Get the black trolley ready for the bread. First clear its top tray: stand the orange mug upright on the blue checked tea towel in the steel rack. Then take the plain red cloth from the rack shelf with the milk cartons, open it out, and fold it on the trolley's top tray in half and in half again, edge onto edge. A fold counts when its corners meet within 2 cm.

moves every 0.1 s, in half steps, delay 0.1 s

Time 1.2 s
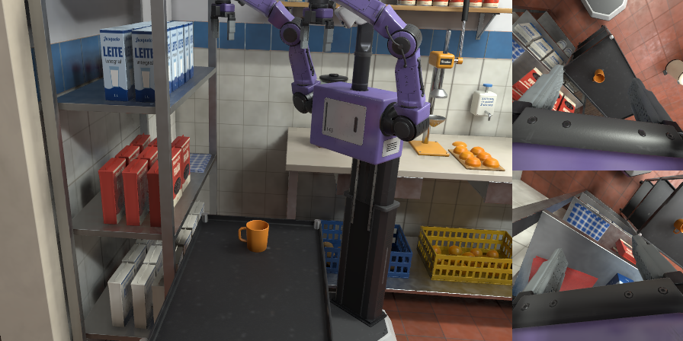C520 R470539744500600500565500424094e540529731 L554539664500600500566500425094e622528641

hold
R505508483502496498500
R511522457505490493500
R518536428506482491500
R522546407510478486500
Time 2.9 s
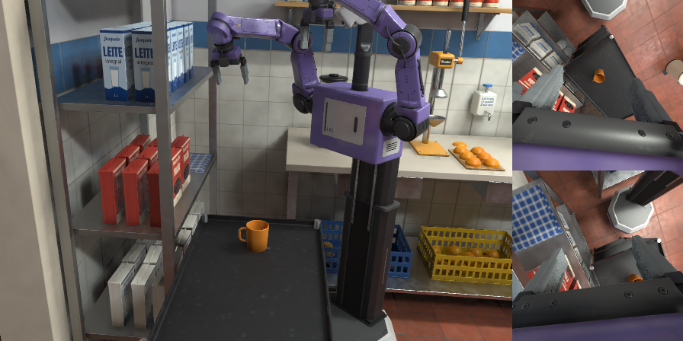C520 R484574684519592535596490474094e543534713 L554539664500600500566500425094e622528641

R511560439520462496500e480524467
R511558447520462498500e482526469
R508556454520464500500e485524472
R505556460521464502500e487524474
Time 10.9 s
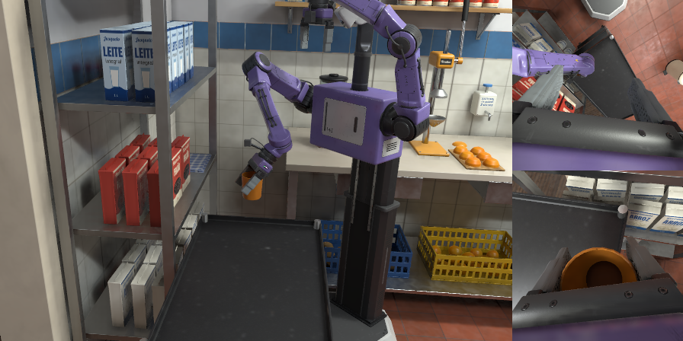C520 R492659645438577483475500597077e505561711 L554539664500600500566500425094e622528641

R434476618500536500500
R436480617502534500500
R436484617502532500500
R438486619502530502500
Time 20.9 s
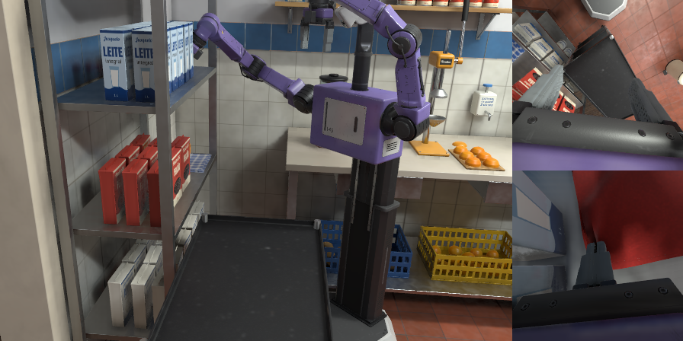C520 R424569725438579499499501600002e501571780 L554539665500600500566500425094e622528641

hold
hold
hold
R520488496498500502500 L495514495506494501500
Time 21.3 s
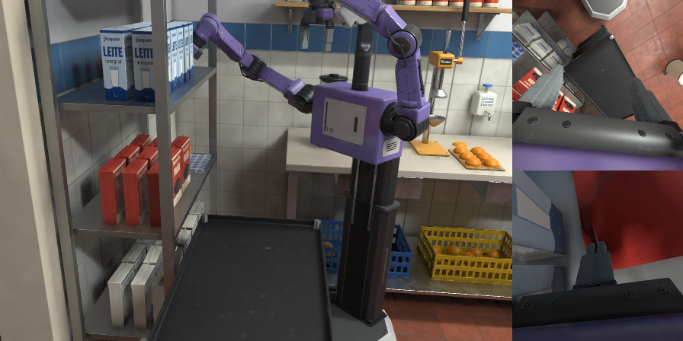C520 R424569725438579500499500600002e501571780 L554539664500600500566500425094e622528641

R541472493499500506500 L492530487514486501494e503512447
R565454486500500510500 L486546480523478504500e509518423
R576444482502500512500 L488552476527472505495e516520418
R584440481500500512500e509486504 L485556474529470505500
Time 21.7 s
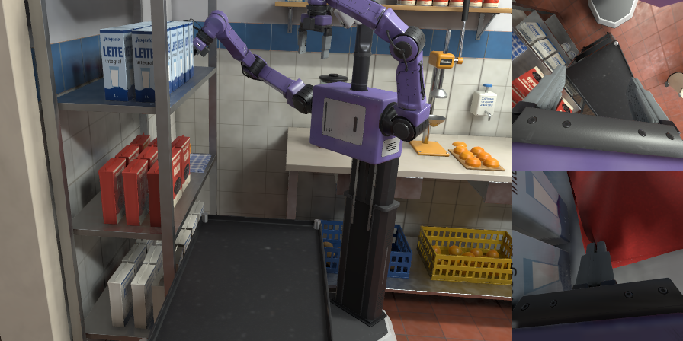C520 R432564724435576499499500600002e503571782 L552545663498600510573508432084e622530633

R585440485500500512500e509484503 L486558476531470505496
R582442483500500512500 L482560477531470505500
R582444479500500512500 L480560477532468507497
R582448469500502512500 L479558475530468507500
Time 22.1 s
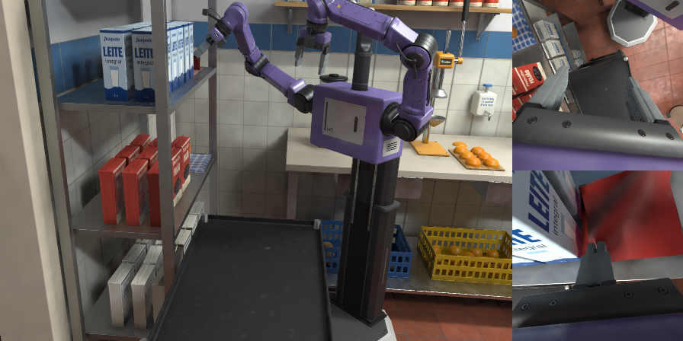C520 R447553720429570499499500600002e505568783 L549556658492596528584522450077e627534619

R582450459500502510500 L481558475531468505496
R580454445500504510500 L481556473531470505500
R578460435500504510500 L481558473531468505496e529540446
R572470424501506508500 L479558473529468505500
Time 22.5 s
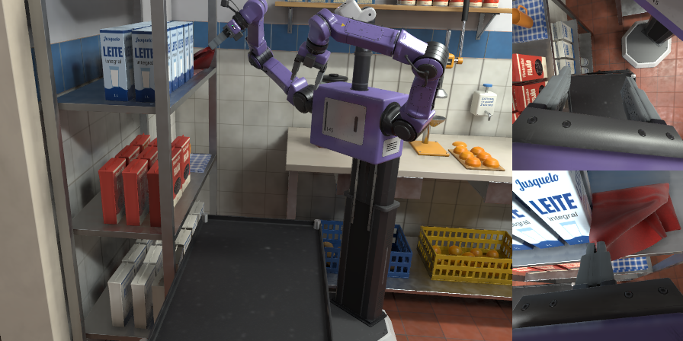C520 R462544712424565501501500600002e508560780 L545567653481588544591532474069e633539609

R566476417501506508500 L479558473529468505496
R561482410501506506500 L479556473529470505500
R558486406499506506500 L479556471532470507497
R554488403499506504500 L479556471532468507500
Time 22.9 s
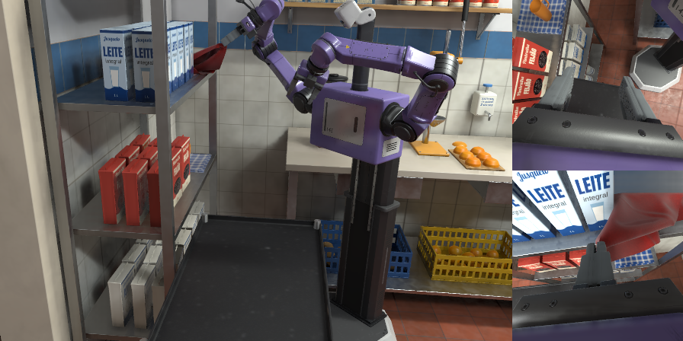C520 R474539697421561504505499600002e512548769 L541578648469578555593537499062e639546600

R547490402499506504500 L479556471531468505496
R540492405501506504500 L479556471529468505500
R531494411501506504500 L479556471529470505496
R522496419499506504500 L478556469529468505500e523550467
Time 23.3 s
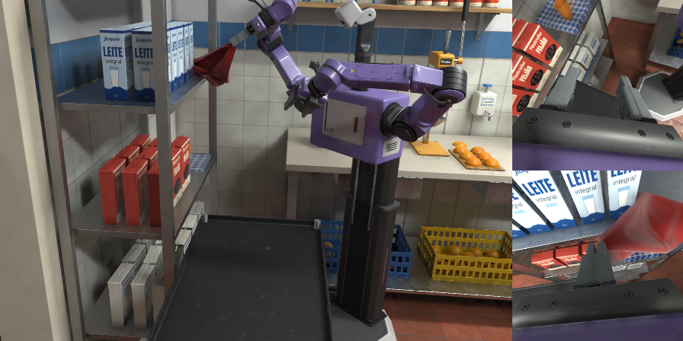C520 R483537679419559508510499600002e517539753 L537589643455565561589538526054e644554594

R516496422498506502500 L478556469531468505497
R510498421498506502500 L480556469531468505500
R504500420500506502500 L480556469529470505496
R500500419500506502500 L480556467529470505500
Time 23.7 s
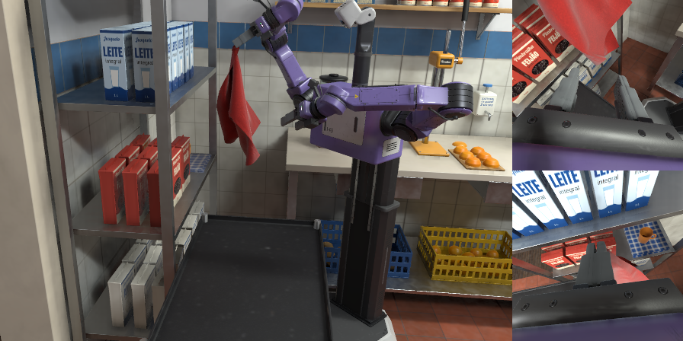C520 R486537664419558512514500599002e521536737 L533599637440551562580533550047e648563588

R498500421500508500500 L478556465529468505496
R499500427500506500500 L478556467531468505500
R499500439500506500500 L480556467529468505497
R499498462 L480556467529468505500
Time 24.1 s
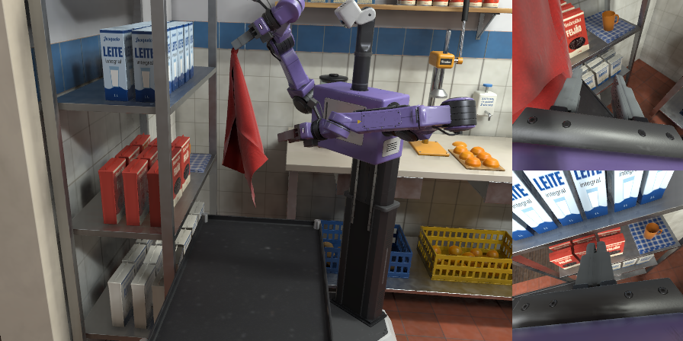C520 R486537649420558516519500598002e526537720 L529610631427537557567523570040e650573584

L480556467529468505496
L480556467531470505500
L480554469529470505500
L483548471525474504500
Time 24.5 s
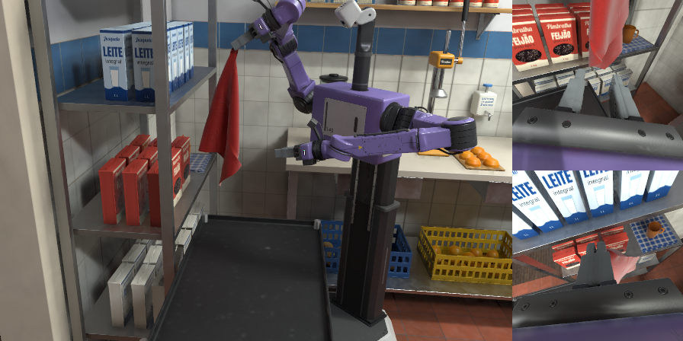C520 R486537646420558516520500598002e529539714 L525620625416524548551510585036e651586580

L487540474521478504500
L495524481513486502500
L499512492506494501497
L500500500
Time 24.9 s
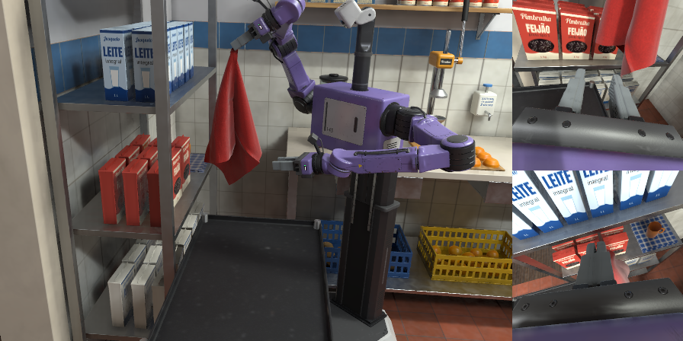C520 R486537646420558516520500598002e529539714 L523627620410518539540500592036e653600580

L498500502500500500500
hold
L500500500
hold
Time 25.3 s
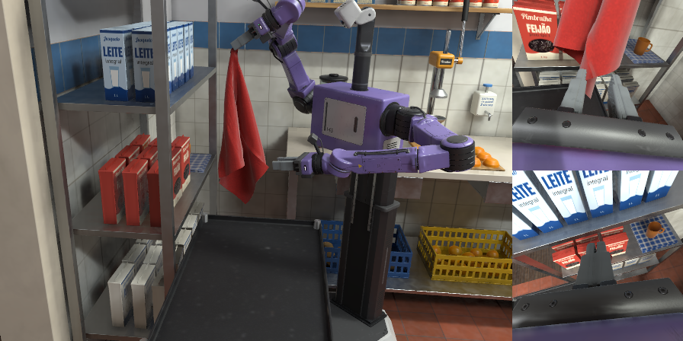C520 R486537646420558516520500598002e529539714 L523627621410518539540500592033e653601580

hold
hold
hold
hold
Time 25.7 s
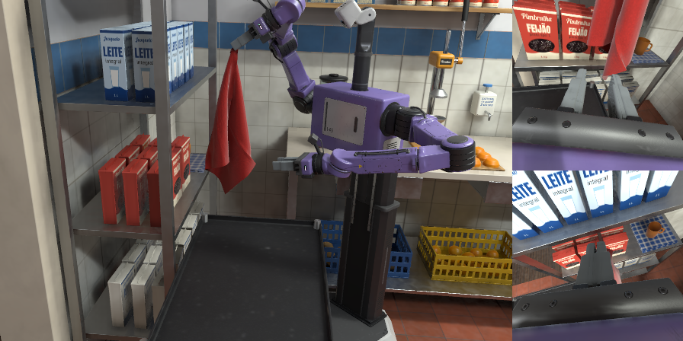C520 R486537646420558516520500598002e529539714 L523627620410518539540500592033e653601580

hold
hold
hold
hold
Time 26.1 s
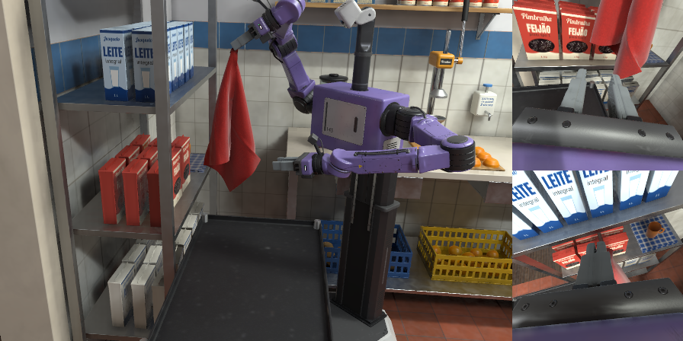C520 R486537646420558516520500598002e529539714 L523627620410518539540500592033e653601580

hold
hold
hold
hold
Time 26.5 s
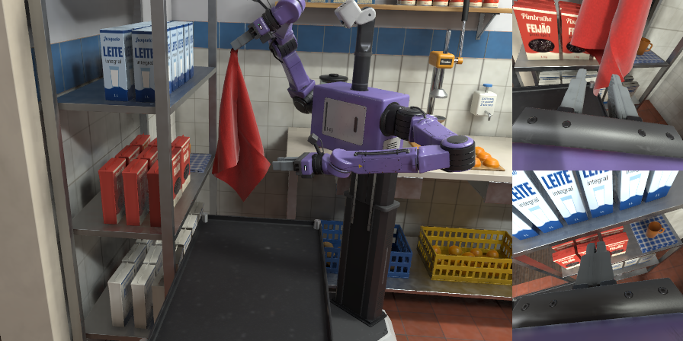C520 R486537646420558516520500598002e529539714 L523627620410518539540500592033e653601580

hold
hold
hold
hold
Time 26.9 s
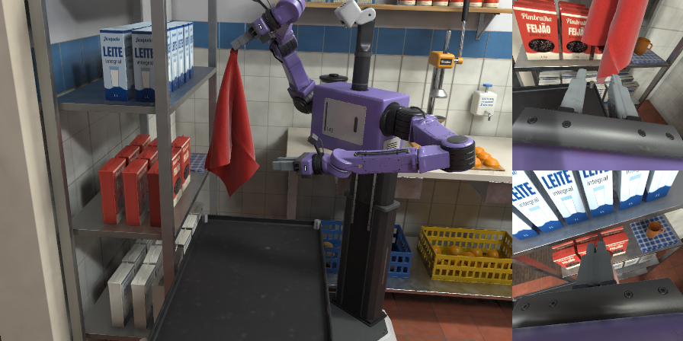C520 R486537646420558516520500598002e529539714 L523627620410518539540500592033e653601580

hold
hold
hold
hold
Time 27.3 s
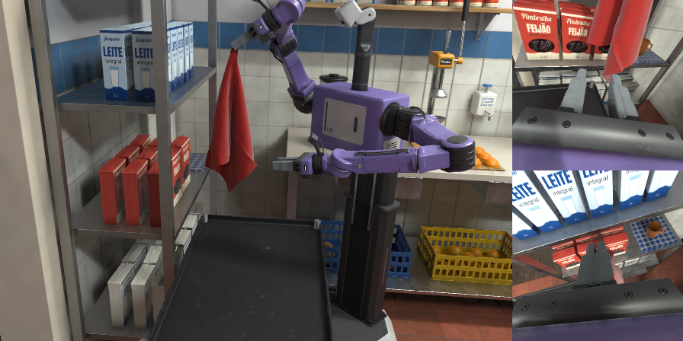C520 R486537646420558516520500598002e529539714 L523627620410518539540500592033e653601580

hold
hold
hold
hold
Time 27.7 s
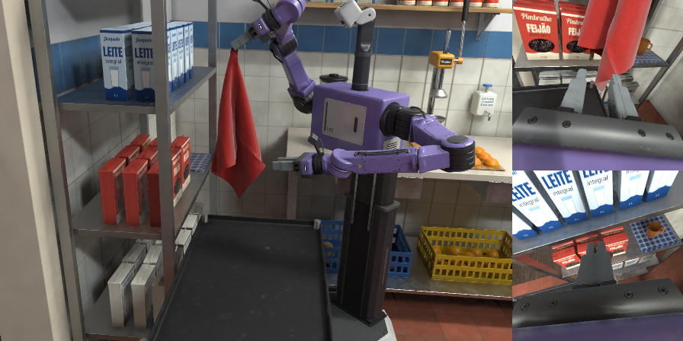C520 R486537646420558516520500598002e529539714 L523627620410518539540500592033e653601580

hold
hold
hold
hold
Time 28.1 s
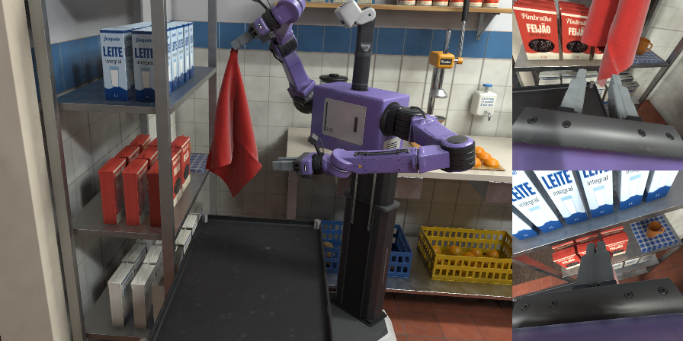C520 R486537646420558516520500598002e529539714 L523627620410518539540500592033e653601580

hold
hold
hold
hold
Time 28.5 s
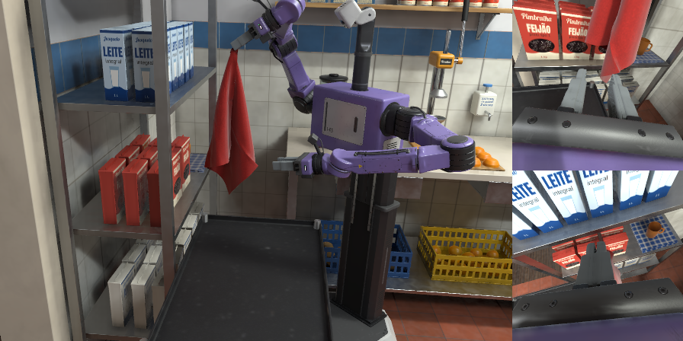C520 R486537646420558516520500598002e529539714 L523627620410518539540500592033e653601580

hold
hold
hold
hold
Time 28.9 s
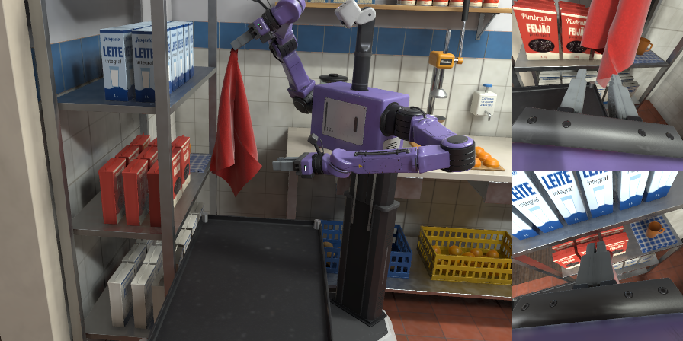C520 R486537646420558516520500598002e529539714 L523627620410518539540500592033e653601580

hold
hold
hold
hold
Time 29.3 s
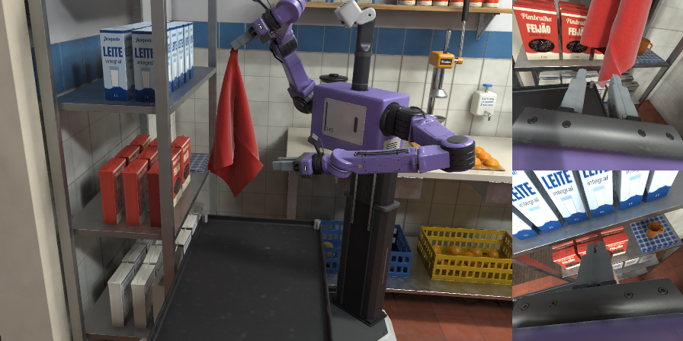C520 R486537646420558516520500598002e529539714 L523627620410518539540500592033e653601580

hold
hold
hold
hold
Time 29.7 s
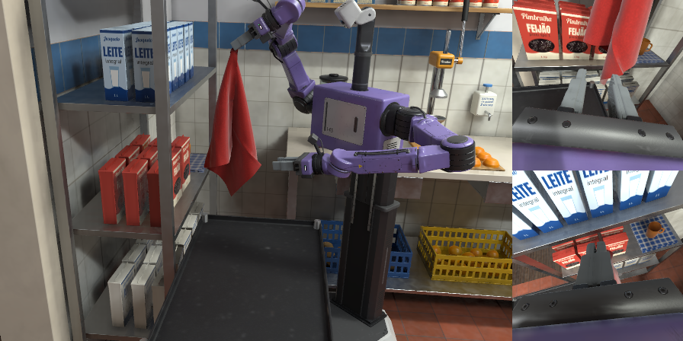C520 R486537646420558516520500598002e529539714 L523627620410518539540500592033e653601580

hold
hold
hold
hold
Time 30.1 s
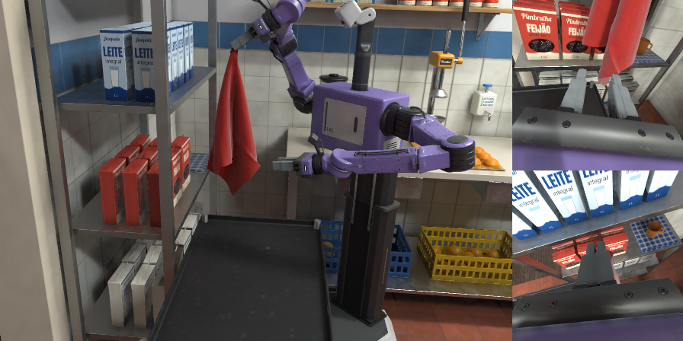C520 R486537646420558516520500598002e529539714 L523627620410518539540500592033e653601580

hold
hold
hold
hold
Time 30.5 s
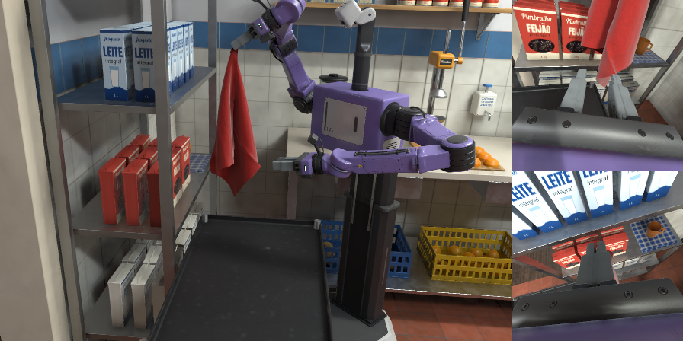C520 R486537646420558516520500598002e529539714 L523627620410518539540500592033e653601580

hold
hold
hold
hold
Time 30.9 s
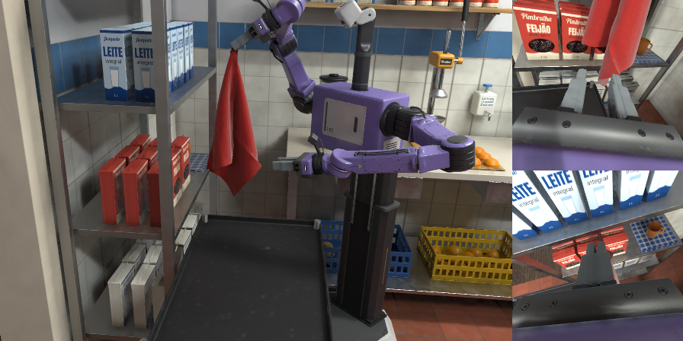C520 R486537646420558516520500598002e529539714 L523627620410518539540500592033e653601580

hold
hold
hold
R500500500507488503500
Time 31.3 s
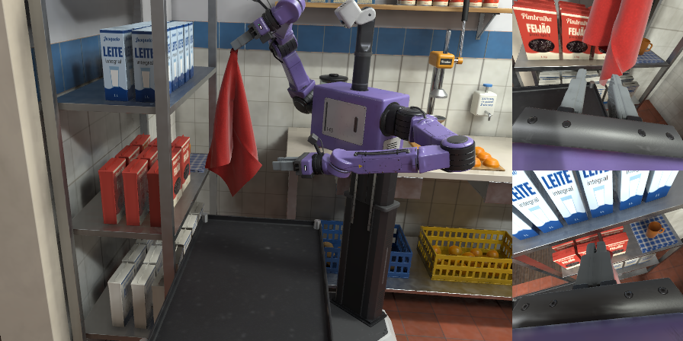C520 R486537646420558516520500598002e529539714 L523627620410518539540500592033e653601580

R498500500513478506500
R498498500518470507500
R496498501519468507500
R496498501519468507500
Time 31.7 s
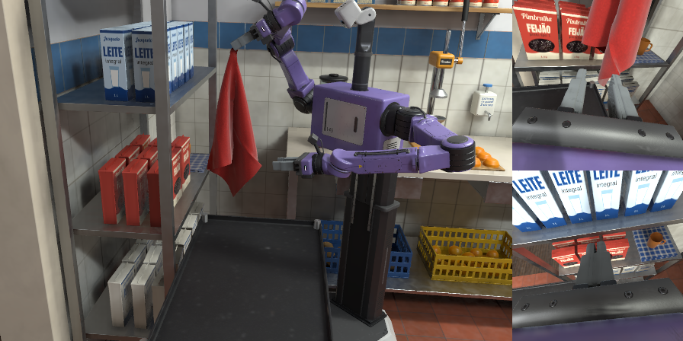C520 R486537646416554510506492599002e526539718 L523627620410518539540500592033e653601580

R498498498521466506500e467508530
R500498498521466506500
R498500498521464506500
R498498498521466506500
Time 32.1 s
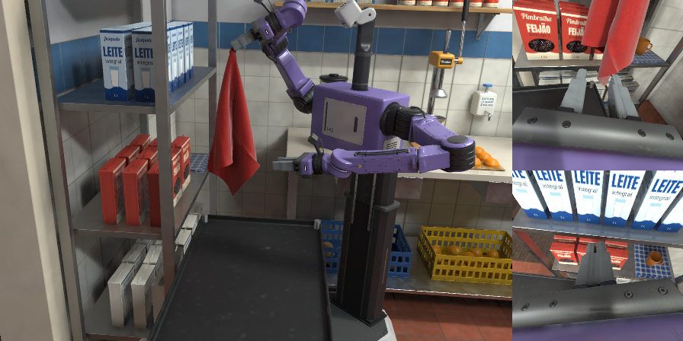C520 R485536645413550498485478596002e520539723 L523627620410518539540500592033e653600580

R498498498521464506500
R500498498522464508500
R500500498522464508500
R500500498522466508500
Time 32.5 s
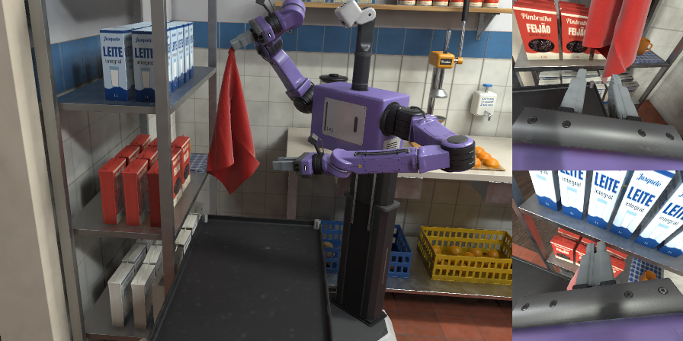C520 R485536645413547484465464586002e515541729 L523627621410518539540500592033e653601580

R500500498521466506500
R500500498521464506500
R500500498521464506500
R500500498521464506500
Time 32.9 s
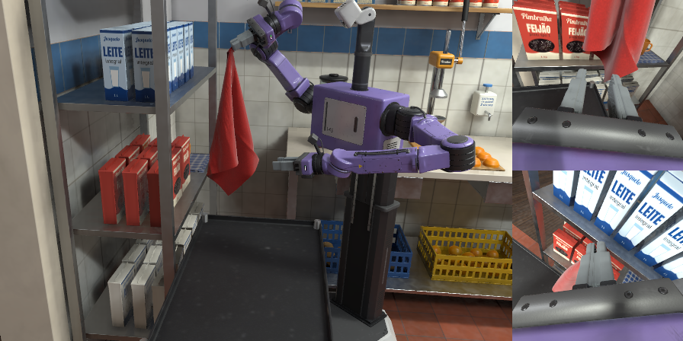C520 R485536645416546471449451571002e511544734 L523627620410518539540500592033e653600580

R502502498521464506500
R502502498521464506500
R502502498522466508500
R502500500522466508500
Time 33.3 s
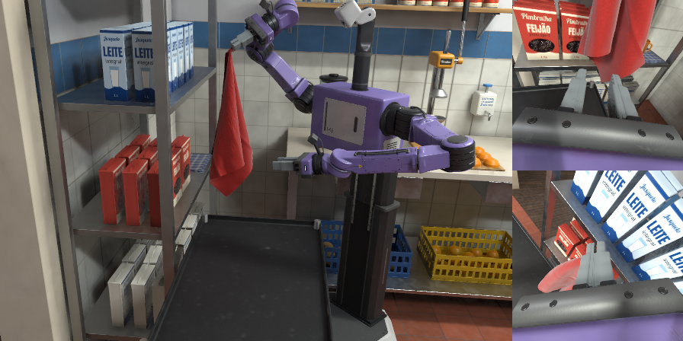C520 R485537644422547459437440550002e507547739 L523627620410518539540500592033e653600580

R504500499522464508500
R502500500521464506500
R502502500521464506500
R502502500521464506500
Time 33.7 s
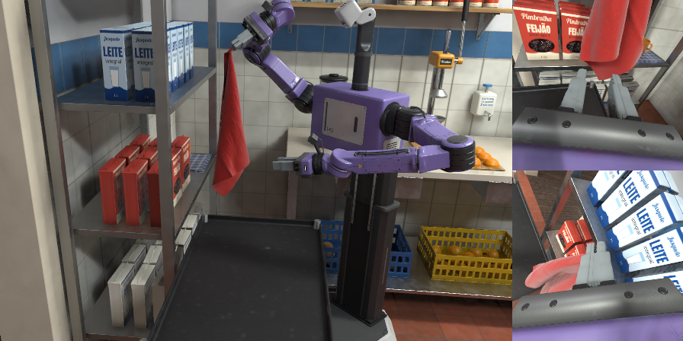C520 R485537644430550449432431525002e504550742 L523627621410518539540500592033e653600580

R504502499521464506500
R504502499521466506500
R504502499521466506500
R502502500519464507500
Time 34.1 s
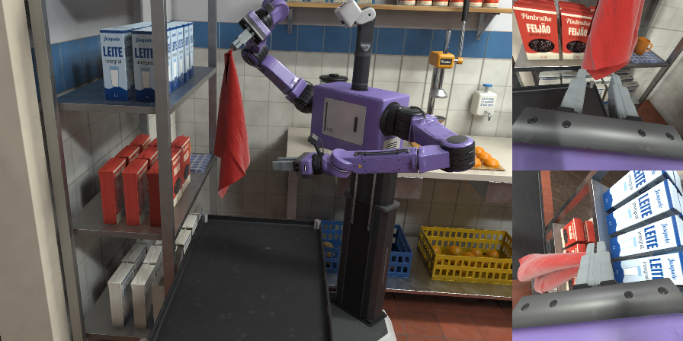C520 R486537644440555442432426500002e502552745 L523627621410518539540500592033e653601580

R502504502522464508500
R502504502522464508500
R505502503522466508500
R505502503521466506500
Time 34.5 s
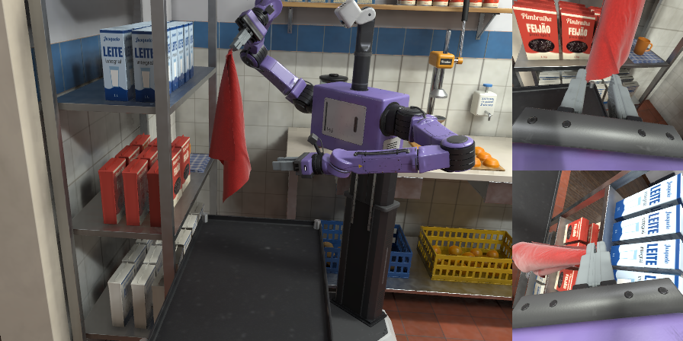C520 R486538644452561437439425474002e501553746 L523627621410518539540500592033e653601580

R505502503521464506500
R504504501521464506500
R503504504521466506500
R503504504521468506500
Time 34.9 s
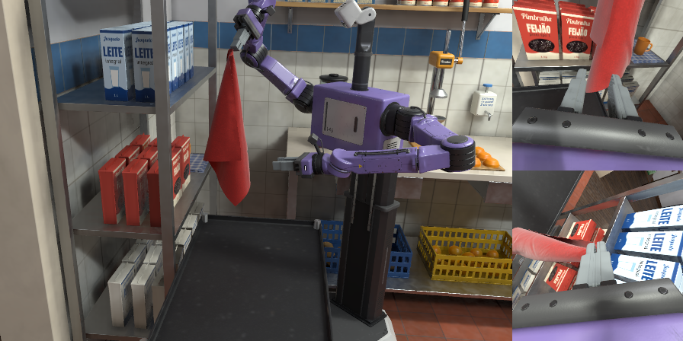C520 R487539644463568436451428451002e501553746 L523627621410518539540500592033e653601580

R503502504519468507500
R503502504519468507500
R503504506518470507500
R503502504511480504500
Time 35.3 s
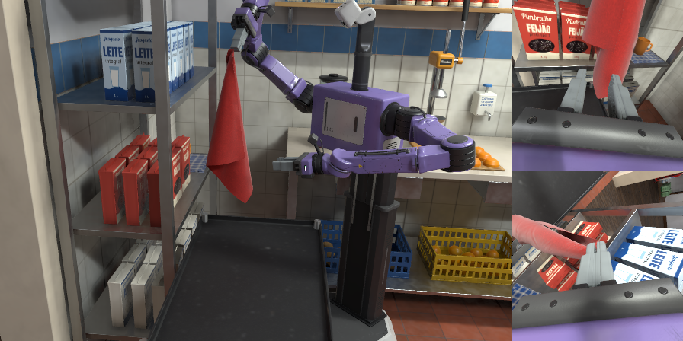C520 R487539645473575439466434434002e502552744 L523627620410518539540500592033e653601580

hold
hold
hold
hold
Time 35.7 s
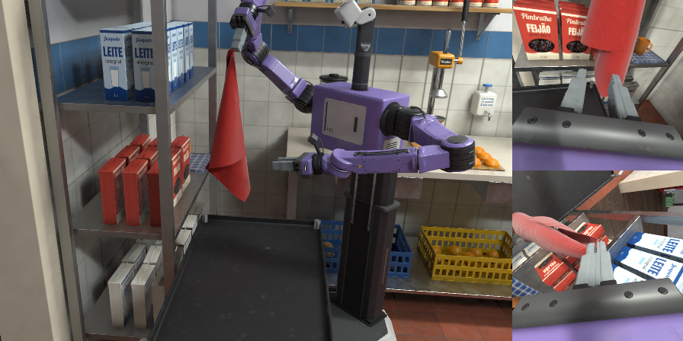C520 R488539645476576440471435429002e503551743 L523627621410518539540500592033e653601580

hold
hold
hold
hold
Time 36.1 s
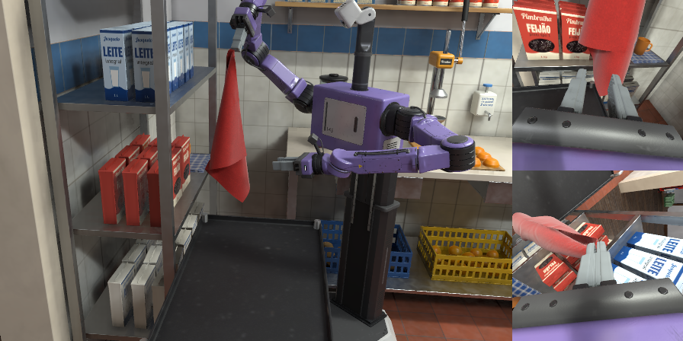C520 R488539645476576440471435429002e503551743 L523627620410518539540500592033e653601580

hold
hold
hold
hold
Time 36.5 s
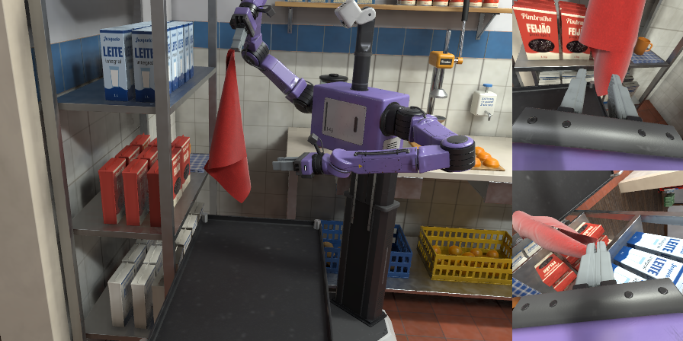C520 R488539645476576440471435429002e503551743 L523627621410518539540500592033e653601580

hold
hold
hold
hold
